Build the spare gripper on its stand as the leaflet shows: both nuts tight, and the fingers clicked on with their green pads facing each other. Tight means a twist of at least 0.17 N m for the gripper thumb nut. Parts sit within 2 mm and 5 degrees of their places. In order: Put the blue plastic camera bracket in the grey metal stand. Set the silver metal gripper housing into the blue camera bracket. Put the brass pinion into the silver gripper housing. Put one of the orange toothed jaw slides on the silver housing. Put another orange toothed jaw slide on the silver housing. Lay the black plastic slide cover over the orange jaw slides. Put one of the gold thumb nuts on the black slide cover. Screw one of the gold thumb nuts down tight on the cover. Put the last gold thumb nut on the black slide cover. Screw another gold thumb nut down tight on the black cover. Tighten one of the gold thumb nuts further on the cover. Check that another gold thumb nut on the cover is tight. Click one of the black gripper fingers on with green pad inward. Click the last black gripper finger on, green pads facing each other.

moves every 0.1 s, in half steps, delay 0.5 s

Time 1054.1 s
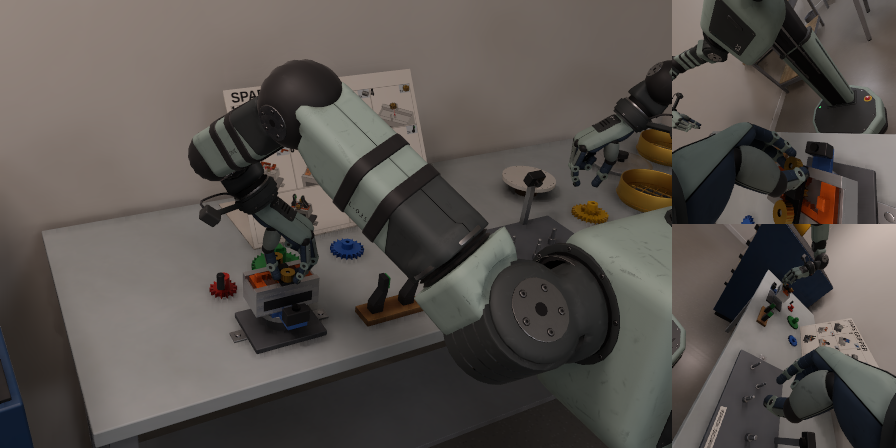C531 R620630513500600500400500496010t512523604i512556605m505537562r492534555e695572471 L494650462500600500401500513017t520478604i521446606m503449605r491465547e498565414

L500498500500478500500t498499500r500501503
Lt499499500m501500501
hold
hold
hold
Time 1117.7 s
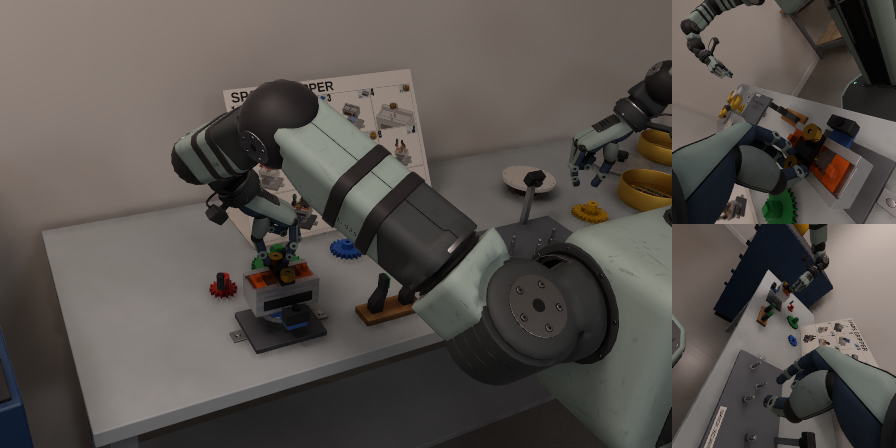C531 R620630513500600500400500496010t512523604i512556605m505537562r492534555e695572471 L489650473500600500404500473014t521476604i522448606m503450605r492464547e494570413

Lt496501500m502497500r500501505
Lt498499500r500500504
hold
Lt499499500
Lr500500501
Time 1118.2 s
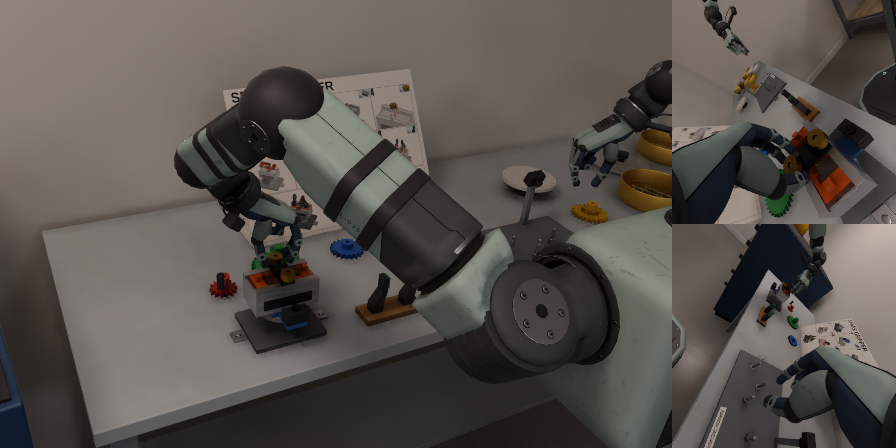C531 R620630513500600500400500496010t512523604i512556605m505537562r492534555e695572471 L489650472500600500414500448029t515482605i521440605m504440605r492466551e494565408

L502492497t499500500
L502482497
L503474490500498500500
L510474480500496500500
L514482469500494500500
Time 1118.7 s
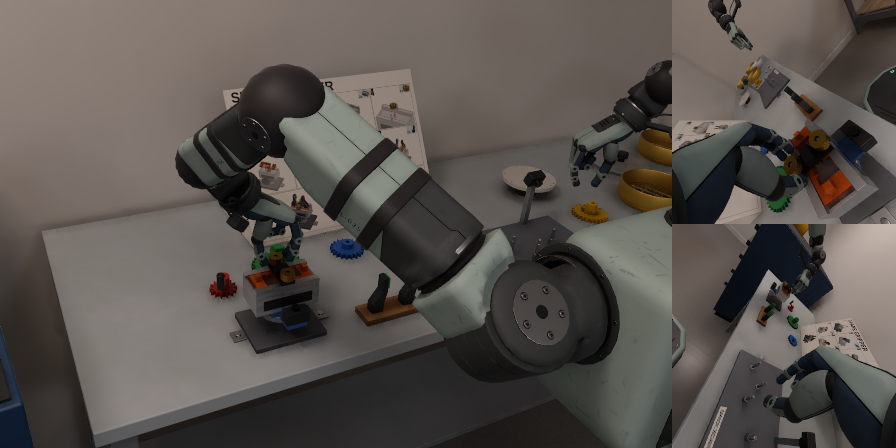C531 R619630513500600500400500496010t512523604i512556605m505537562r492534555e695572471 L489650472500600500415500448028t513481605i520440606m505440605r492466555e494565408

L519490460500492500500
L520500459500490500500e507474469
L519506465500492500500
L512512477
L504518489500498500500
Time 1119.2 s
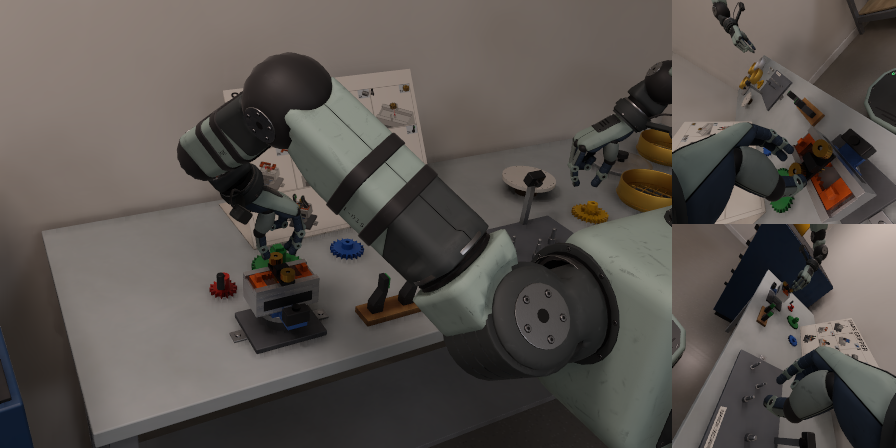C531 R619630513500600500400500496010t512523604i512556605m505537562r492534555e695572471 L490645469500600500416500446028t513481605i520440606m505440605r492466555e496560404

L502518497
L501514498
L501510498
L499508497
hold
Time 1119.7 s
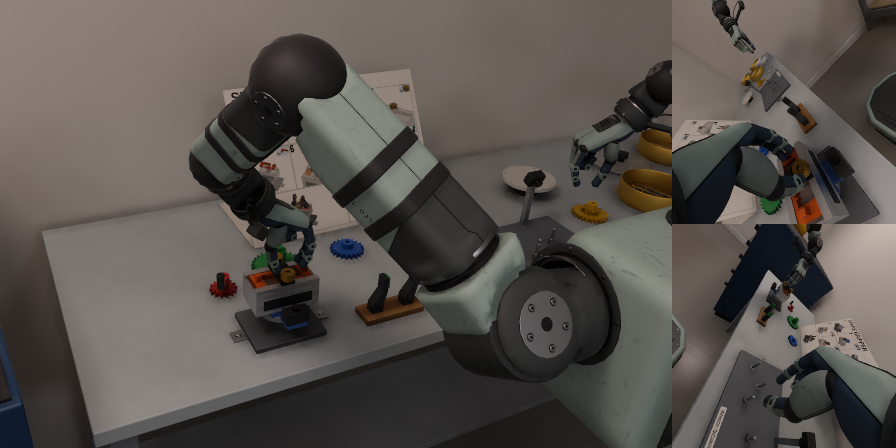C531 R620630513500600500400500496010t512523604i512556605m505537562r492534555e695572471 L494647462500600500419500441028t513481605i520440606m505440605r492466555e498556399

hold
L501500498
hold
hold
hold
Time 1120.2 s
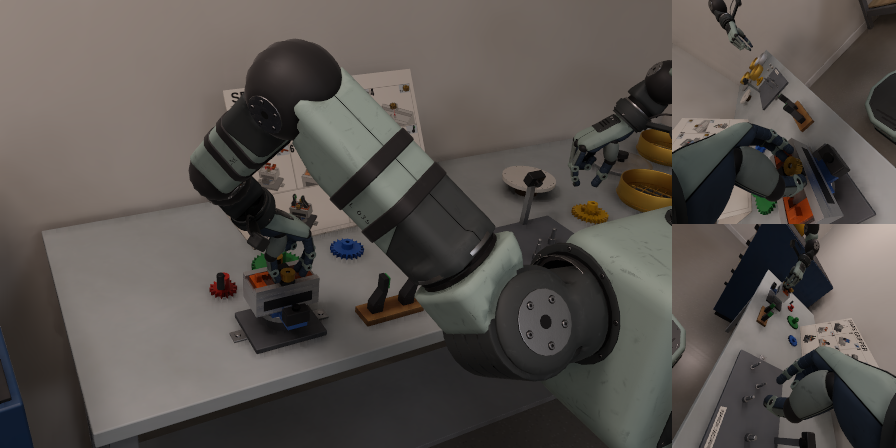C531 R619630513500600500400500496010t512523604i512556605m505537562r492534555e695572471 L494650462500600500420500441028t513481605i520440606m505440605r492466555e497557401

hold
hold
L500500500
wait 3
Lt500496500i500504500m500503500
Lt500495500i500506500m500504500
L499498497t500495500i500506500m500504500
Lt500501500i500506500m500504501
Lt500501500i500506500m500504501
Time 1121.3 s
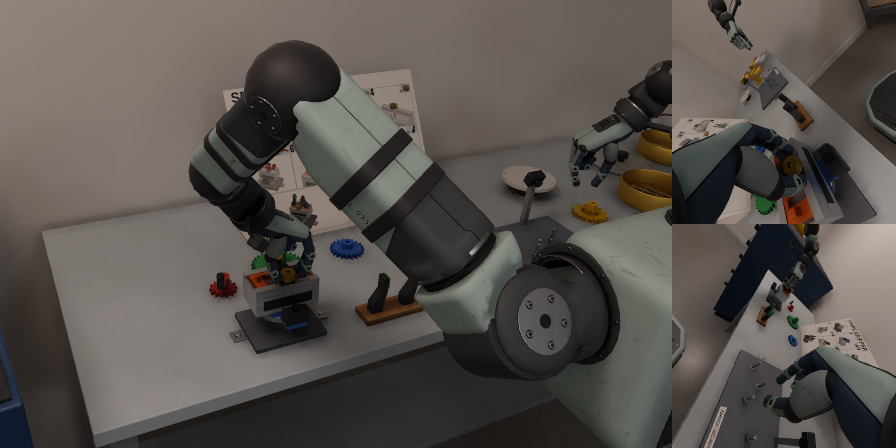C531 R619630513500600500400500496010t512523604i512556605m505537562r492534555e695572471 L494651462500600500420500441028t513481605i520440606m505440605r492466555e497557401

L501498498501502498500i500506500m500505500
L501498498500512500500i500501500m500506500
L500500496502524501500m500506499
L500500496502530501500t500497500i499503499m500501500
L500500496500532500500t501487497i498510497m500504497r500500499
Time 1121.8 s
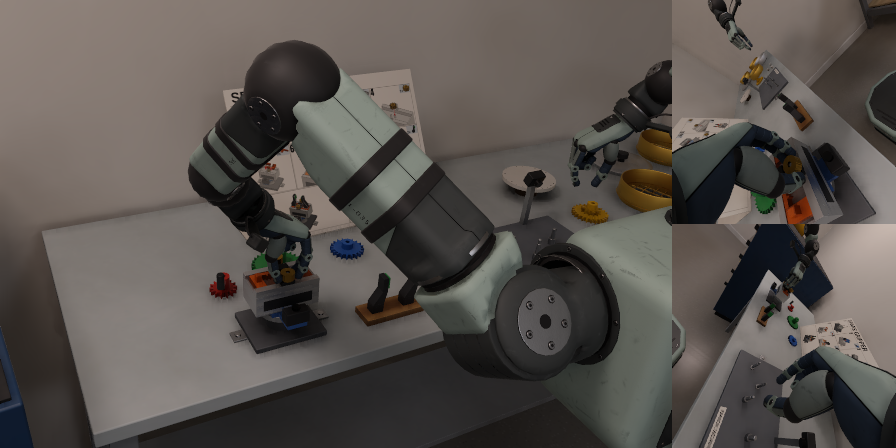C531 R619630513500600500400500496010t512523604i512556605m505537562r492534555e695572471 L494650462500600500420500441020t513479605i520448606m505446606r492466555e497557401

L499500497500532500500t502477493i498514495m499509495r500500497
L499500497500532500500t502474490i497516494m499512494
L500498496500532500500m499511495
L500498496500530500500i496517494r500500498
L500498496500530500500r500500498
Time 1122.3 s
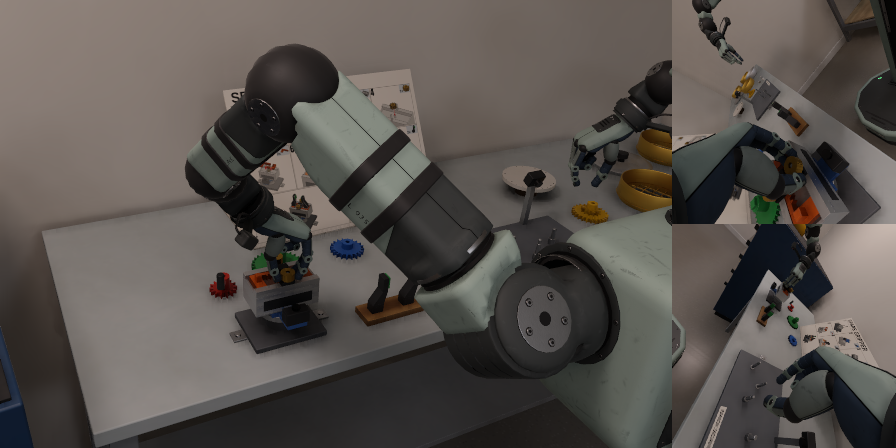C531 R620630513500600500400500496010t512523604i512556605m505537562r492534555e695572471 L494650462500600501409500458016t513478605i520449606m505450606r492466555e496559404

L500498496499532502500t500474489i497519492m500512494r500500498
L502498497501532503500t499473488i497520491r500500498
L502498497502532501500r500500498
L500498496500532500500t497472488r500500498
L500498496500532500500
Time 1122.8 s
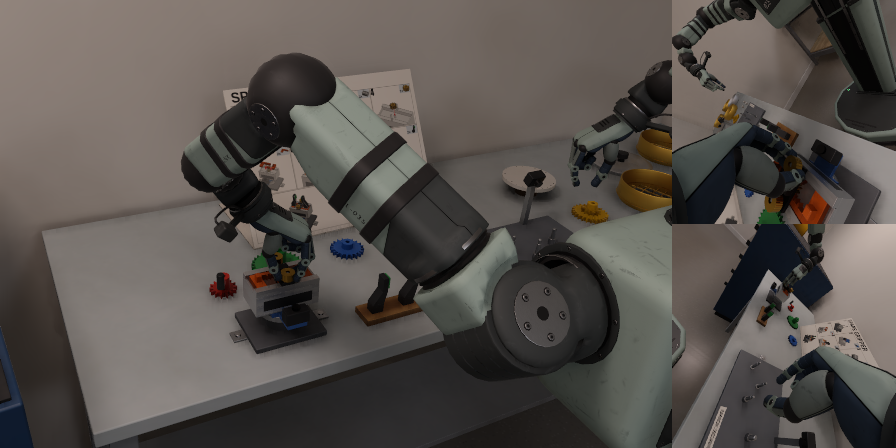C531 R619630513500600500400500496010t512523604i512556605m505537562r492534555e695572471 L494650462500600500401500486013t515476604i519449607m504451605r492466551e497563409

L499498497500532500500i494517492r500499498
L499498497500530500500
L499498497502520501500t494473488
Lt492474488i499521491r500499499
L499498497
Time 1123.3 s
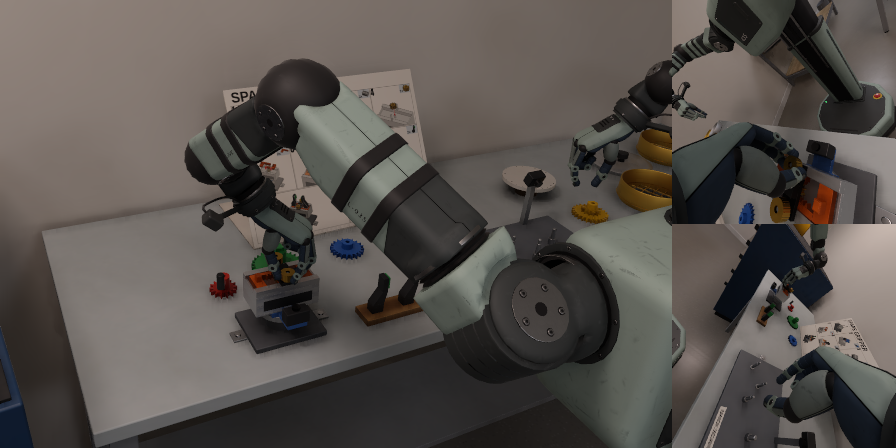C531 R619630513500600500400500496010t512523604i512556605m505537562r492534555e695572471 L494651462500600500401500515011t518475604i523451606m504453604r492466549e498566415

L499498497500500500500t490474488i499522491
Lt496480493i495513495m501508496
L500498496500496500500t497493499i497505499m501503499
L500498496500492500500t500501500i499499500m500501500
L500498496500490500500i499499500m500499500
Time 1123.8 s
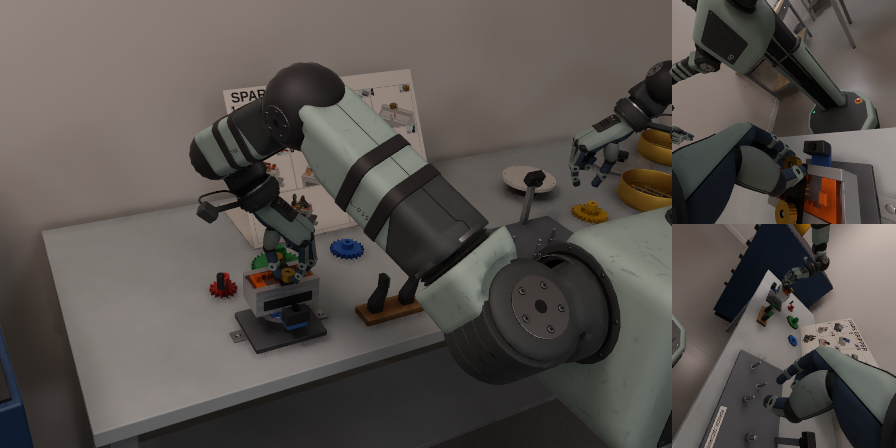C531 R620630513500600500400500496010t512523604i512556605m505537562r492534555e695572471 L494651462500600501404500528010t519474604i523451606m503453604r492464547e499567418

L500500496500488500500t499500499i499499499
L500500496500484500500t499500499i499499499m500499499
L500498496500480500500t499502500i499497500m500497500
L499498497500468500500t497506500i499491500m500491500r500501503
L499498497500460500500t495507500i499491499m501488500r500502505
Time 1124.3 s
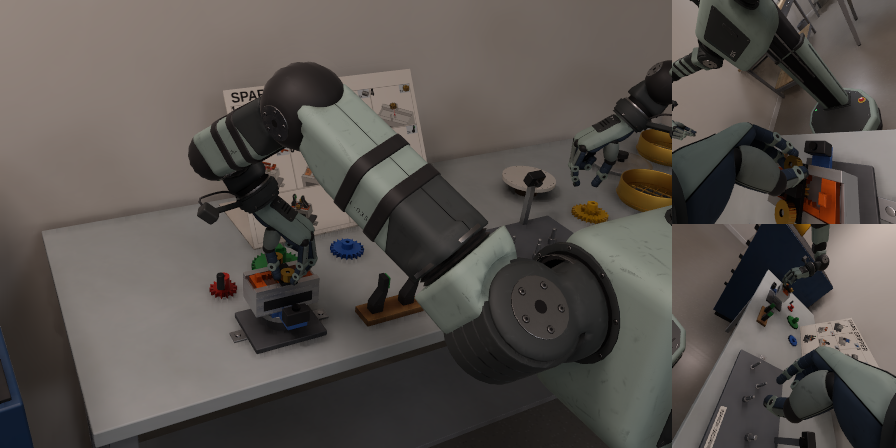C531 R620630513500600500400500496010t512523604i512556605m505537562r492534555e695572471 L494650462500600500403500523014t520477604i522449606m503452605r492464547e499567417

L499500497500470500500t495504500i499495499m501491500r500502507
Lt496500501m501497501
L501500498r500500504
Lt499498500i500501500m501501500
L501494498t499501500i500498500m501498500
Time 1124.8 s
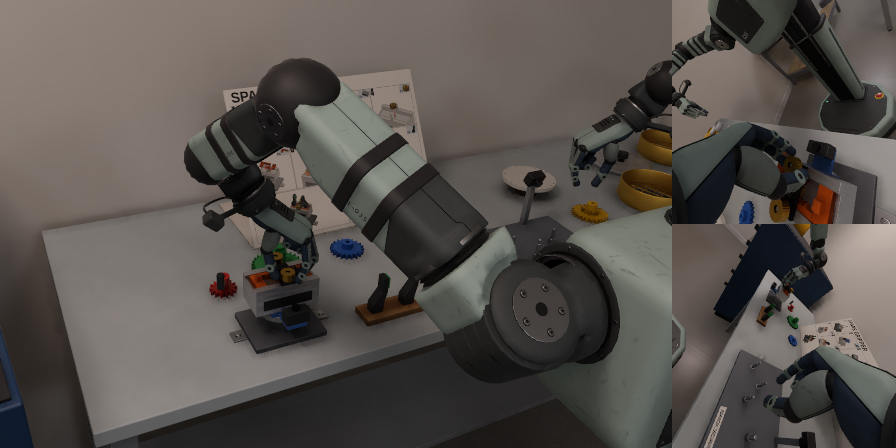C531 R619630513500600500400500496010t512523604i512556605m505537562r492534555e695572471 L494650462500600500400500499027t517482604i521441606m504443605r492465549e498564412

L502478497500496500500t499502500
L502460497501488498500
L504456498501478498500
L505466499500470500500t500501500
L511478502500466500500
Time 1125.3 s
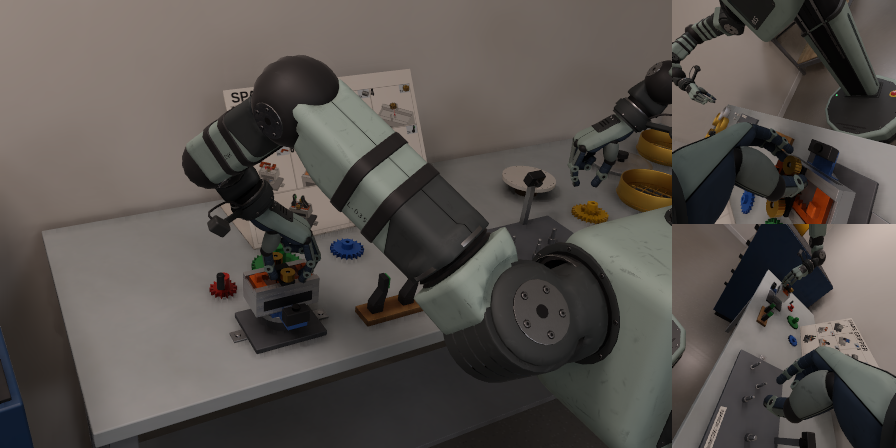C531 R619630513500600500400500496010t512523604i512556605m505537562r492534555e695572471 L494650462500600500400500494029t513482605i520440605m505440605r492466555e497564411

L517488506500464500500
L524494507500462500500
L527498509500462500500e508482479
L530498509500462500500e509484482
L530500509501464498500
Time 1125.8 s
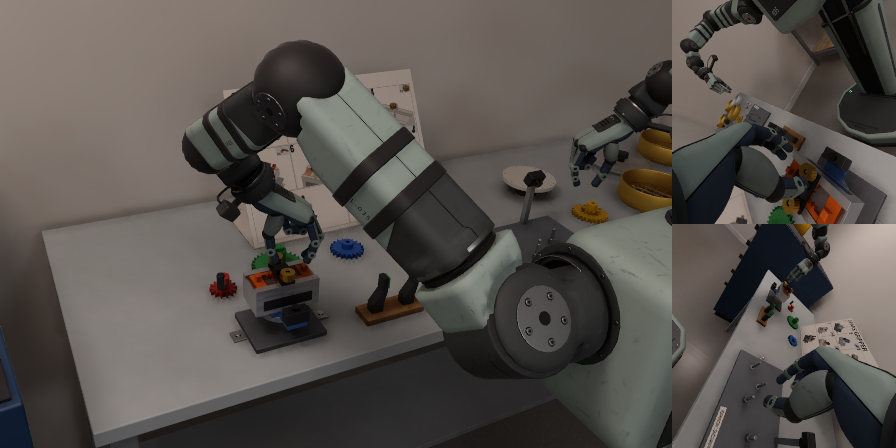C531 R620630513500600500400500496010t512523604i512556605m505537562r492534555e695572471 L495642462500600500404500473034t512484605i520438605m505438605r492466555e499557404

L532502510500464500500
L530502511500464500500
L530502511500462500500
L532504510500462500500
L532504510500464500500
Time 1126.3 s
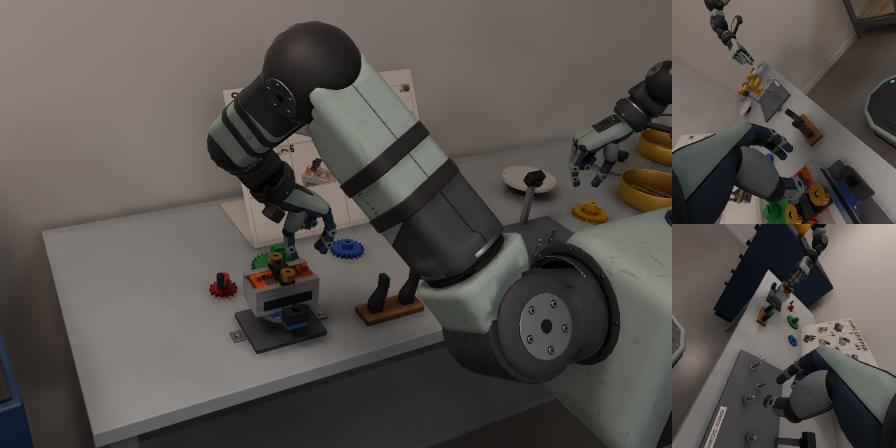C531 R620630513500600500400500496010t512523604i512556605m505537562r492534555e695572471 L502641465500600500419500441034t512484605i520438605m505438605r492466555e502552399

L532504510501464498500
L530504511501462498500
L530504511500462500500
L532504510500464500500
L532504510500464500500
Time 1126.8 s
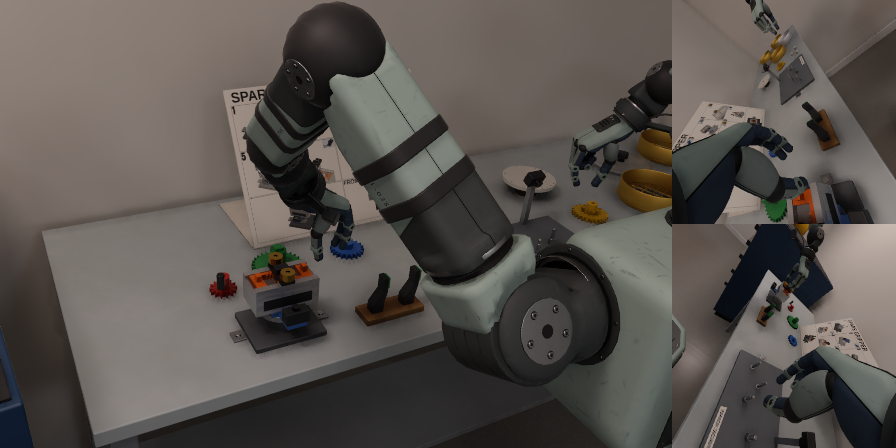C531 R620630513500600500400500496010t512523604i512556605m505537562r492534555e694572471 L510642468500600500443500418034t512484605i520438605m505438605r492466555e507547398

L530504511500462500500
L529504510502462501500
L529506510502462501500
L530508509500462500500
L527508509500464500500
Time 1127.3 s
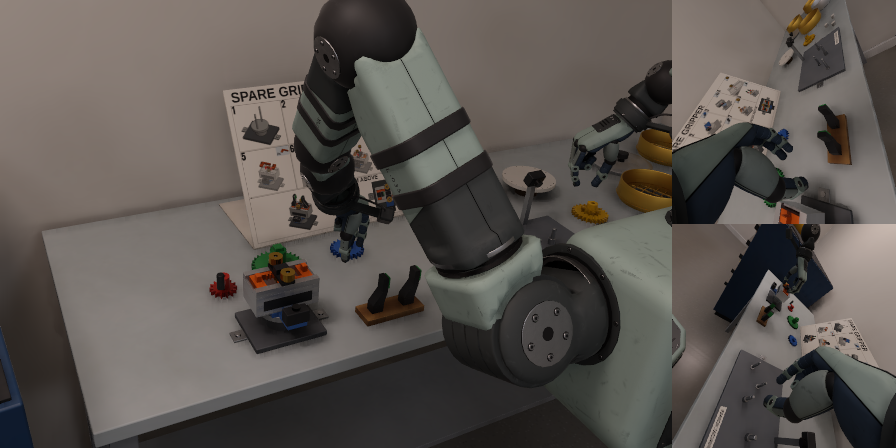C531 R620630513500600500400500496010t512523604i512556605m505537562r492534555e694572471 L518644472500600500475500403034t512484605i520438605m505438605r492466555e514543401

L525510508501464498500
L522512506501462498500
L516516505500462500500
L511520502500466500500
L503522499500472500500
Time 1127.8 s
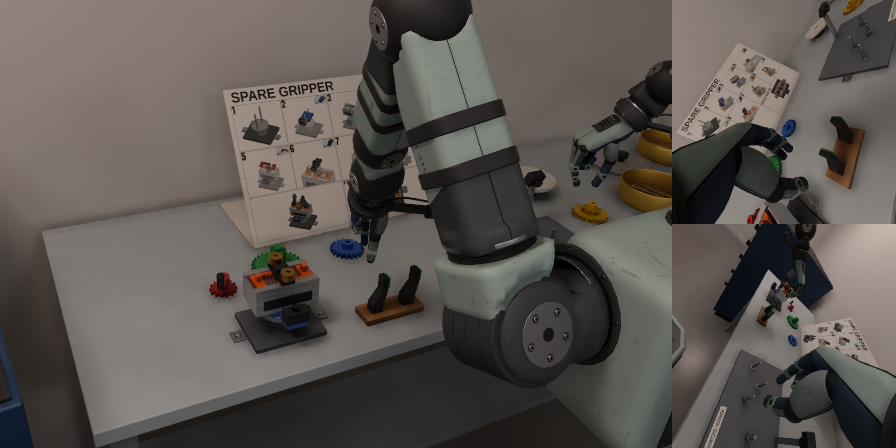C531 R620630513500600500400500496010t512523604i512556605m505537562r492534555e694572471 L526646475499600500509500400034t512484605i520438605m505438605r492466555e527540408

L499526497500478500500
L499528497500486500500
L498518499500494500500
hold
hold
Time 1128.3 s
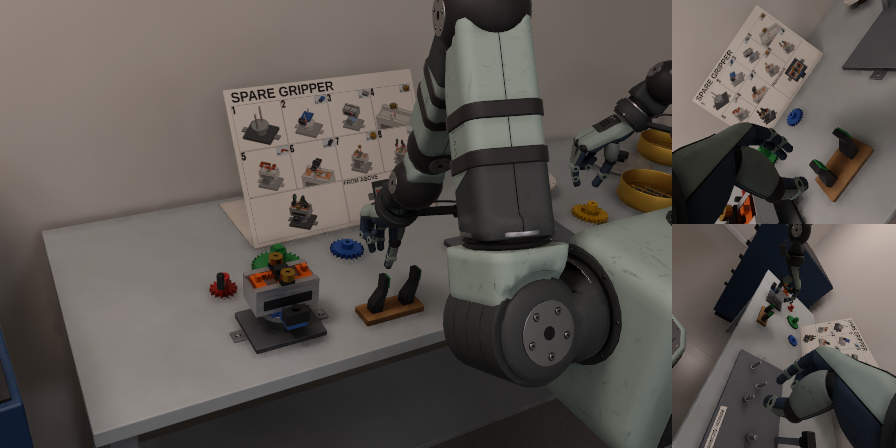C531 R620630513500600500400500496010t512523604i512556605m505537562r492534555e694572471 L530651477500600500539501408034t512484605i520438605m505438605r492466555e541541417

hold
hold
L498510496
L496522495
L498534496
L498542499
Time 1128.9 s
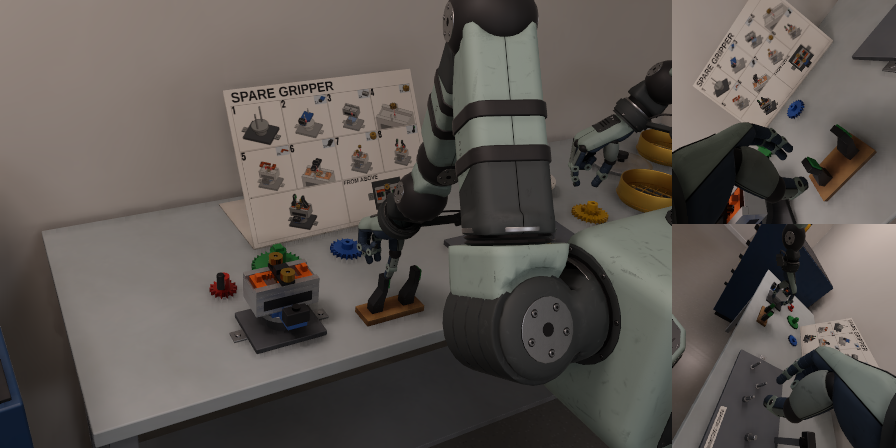C531 R620630513500600500400500496010t512523604i512556605m505537562r492534555e694572471 L530655477500600500545500411034t512484605i520438605m505438605r492466555e544544421

L498546499
L498546496
L498540496e474534528
L499534497e462532521
L498526499
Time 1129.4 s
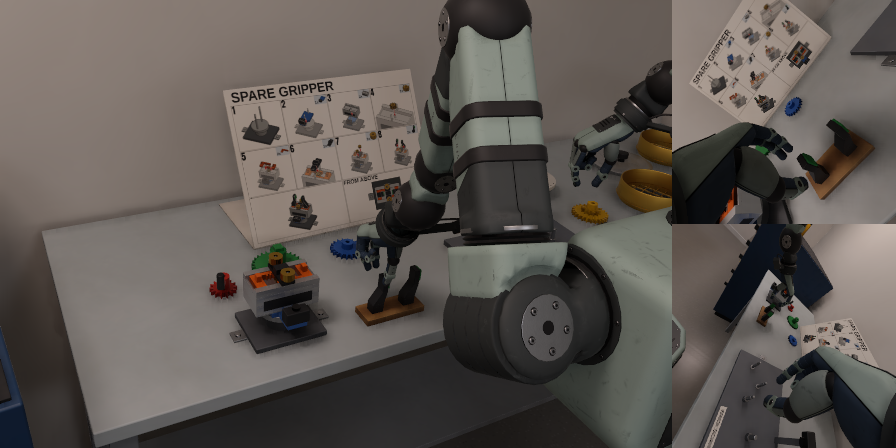C531 R620630513500600500400500496010t512523604i512556605m505537562r492534555e694572471 L530660477500600500545500410034t512484605i520438605m505438605r492466555e543548426

L499520497
L499510497
hold
hold
hold
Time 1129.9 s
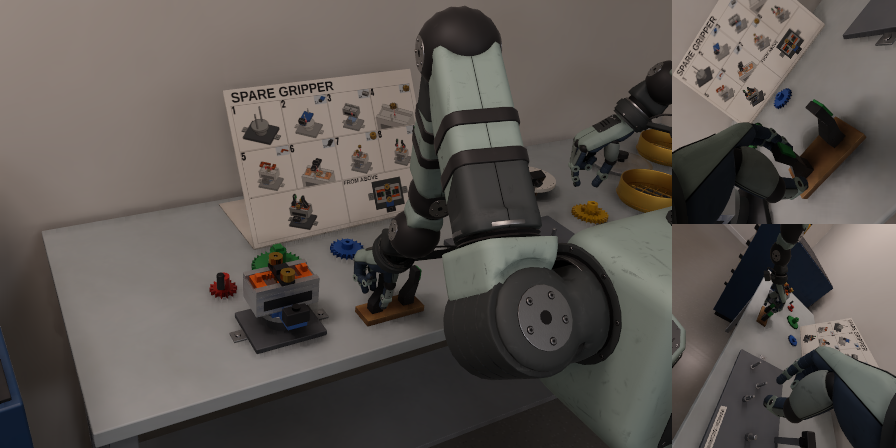C531 R620630513500600500400500496010t512523604i512556605m505537562r492534555e694572471 L530671477500600500544500410034t512484605i520438605m505438605r492466555e537556433

hold
hold
Lt500496500i500503500m500504500
Lt500494500i500504500m500505500
Li500504500m500505500
Lt500495500i500504500m500505500
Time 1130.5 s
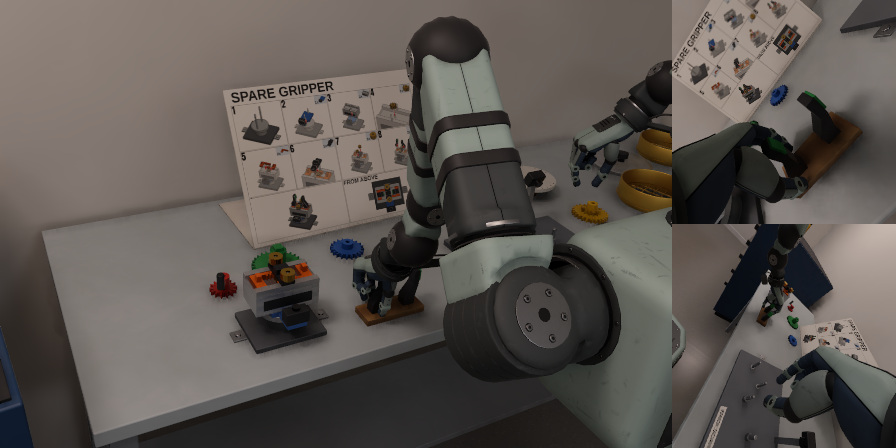C531 R620630513500600500400500496010t512523604i512556605m505537562r492534555e694572471 L530673477500600500544500410034t512484605i520438605m505438605r492466555e537557434

Lt500495500i500504500m500505500
Li500504500m500505500
Lt500495500i500504500m500505500
Lt500500499i500504501m500506500
Li500504500m500501499
Li500506500m500500499
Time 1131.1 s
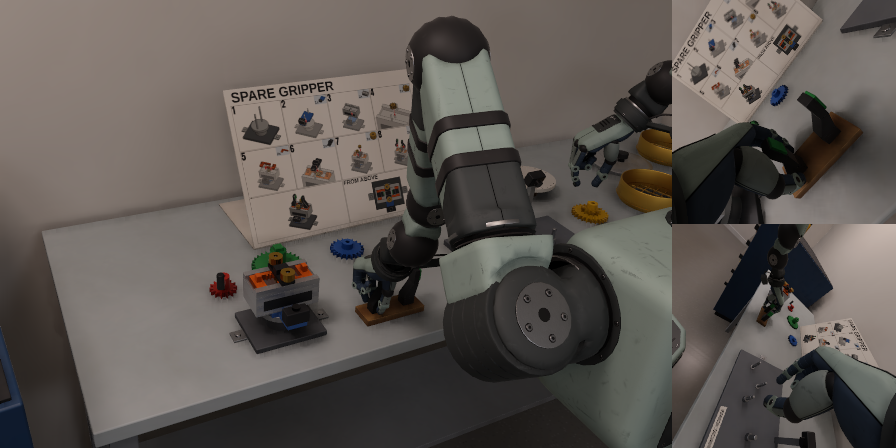C531 R620630513500600500400500496010t512523604i512556605m505537562r492534555e694572471 L530673477500600500544500410021t513477605i520443605m505444605r492466555e537557434

Lt500499500i500504500m500501499
Lt501493499i499503499m500506499
Lt501486497i498505498m499508498r500500498
Lt502482495i498507497m499509497
Lm499508496r500500497
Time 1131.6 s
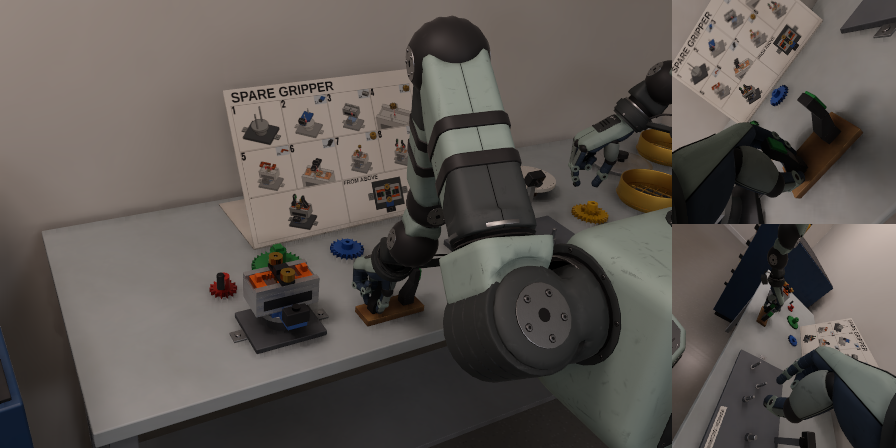C531 R620630513500600500400500496010t512523604i512556605m505537562r492534555e694572471 L530673477500600500544500410016t513477605i520448606m505449606r492466555e537557434

Li499509497m500509496
Lt501484495r500500498
Lr500500498
hold
L501486498r500500498
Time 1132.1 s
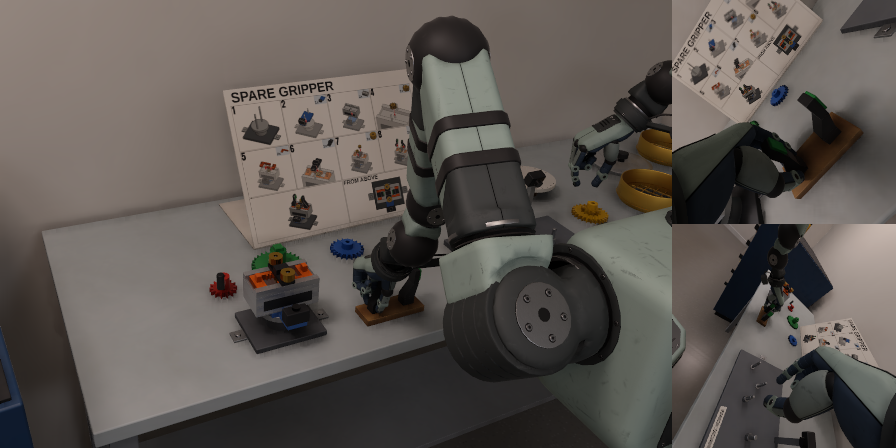C531 R620630513500600500400500496010t512523604i512556605m505537562r492534555e694572471 L530673477500600500544500410013t513475605i520449606m505450606r492466554e537557434

L502464497
L500436496i498508497r500500498
L499416495
L488408493501502498500
L471410487m499509496r500499499
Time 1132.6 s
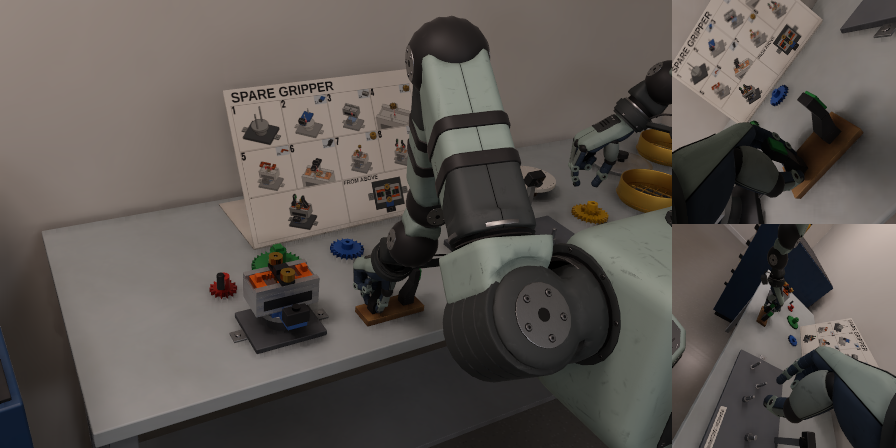C531 R620630513500600500400500496010t512523604i512556605m505537562r492534555e694572471 L530673477500600500544500410013t513475605i520450606m506450606r492466550e537557434

L448422482
L427438477
L415452474
L411458474500502500500r499499499
L410462471
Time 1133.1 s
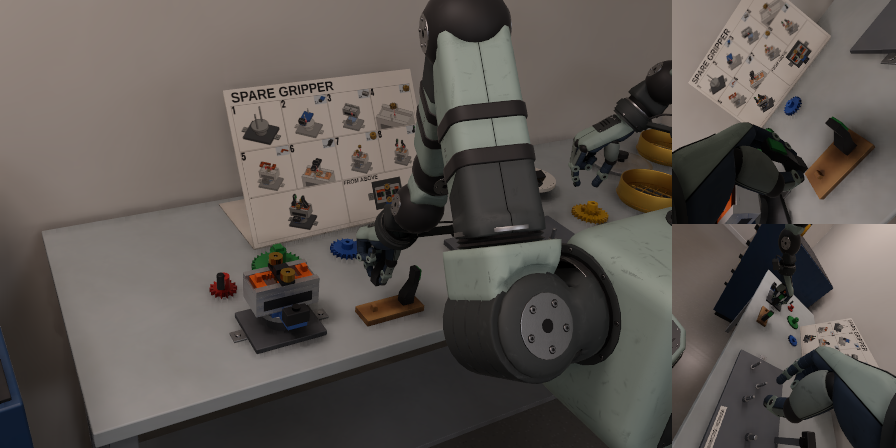C531 R620630513500600500400500496010t512523604i512556605m505537562r492534555e694572471 L528654476500600501544501410013t513476605i520450605m506450606r492466548e536542417

L410464471
L407466472
L409472473
L421492476
L445524483
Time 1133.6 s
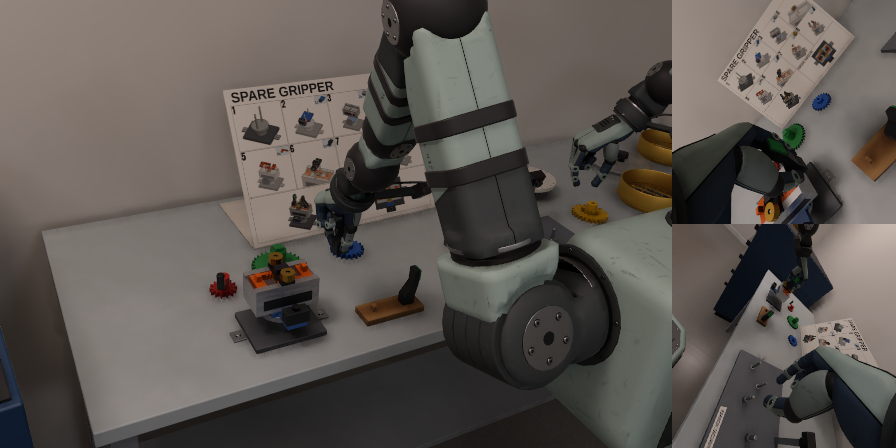C531 R619630513500600500400500496010t512523604i512556605m505537562r492534555e694572471 L508639470500600501543500410013t513476605i520450605m505450606r491465547e523538398

L471544490501500498500
L489544496
L498530499502500501500
L501514498
hold
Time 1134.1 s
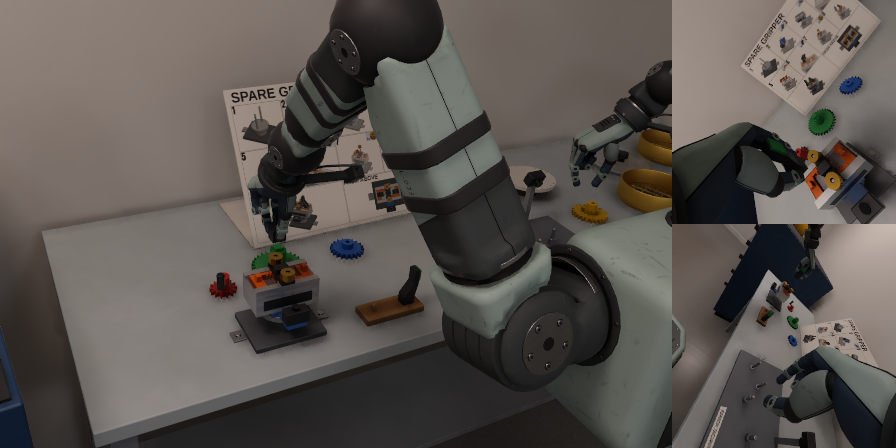C531 R620630513500600500400500496010t512523604i512556605m505537562r492534555e694572471 L487633464500600501543500410013t513476605i520450605m505450606r491464547e514540389

hold
hold
L499510497499500502500i499507498m499510496r500499500
L498520496
L498520496501500503500
